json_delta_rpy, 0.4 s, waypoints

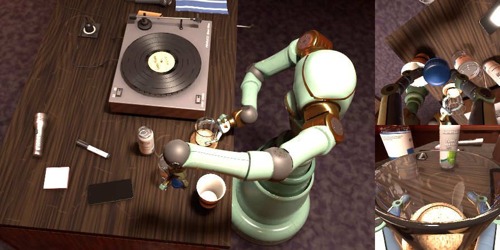R 396 105 59, 88 42 -21, 44 -90 3, 64, tips 0 -37 96, 0 39 97. L 464 367 239, -1 0 -100, 82 -57 -1, 26, tips 0 18 96, 0 -19 96. Camera 430 765 1217, 2 -51 -86, -100 -9 3

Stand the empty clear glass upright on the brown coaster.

{"right": {"position": {"x": -0.3, "y": 0.4, "z": -4.1}, "rotation": {"roll": -0.1, "pitch": 0.0, "yaw": 0.0}, "grip": 0.59, "thumb": {"thumb_x": 0.0, "thumb_y": 30.9, "thumb_z": -4.9}, "index": {"index_x": 0.0, "index_y": -46.8, "index_z": -13.7}}, "left": {"position": {"x": 0.0, "y": -0.1, "z": 0.1}, "grip": 0.14, "thumb": {"thumb_x": 0.0, "thumb_y": -9.7, "thumb_z": -2.9}, "index": {"index_x": 0.0, "index_y": 14.6, "index_z": -4.7}}}
